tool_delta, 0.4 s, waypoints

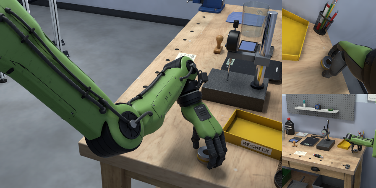R 171 583 660, 2 100 -5, 53 -5 -85, 67, tips 15 6 124, 21 88 126, 4 88 125, -12 89 122. Camera 605, 0 52 85, 100 0 0

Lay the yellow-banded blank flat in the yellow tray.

R500500504500500500492t500505500i500496500m500495500r500495500
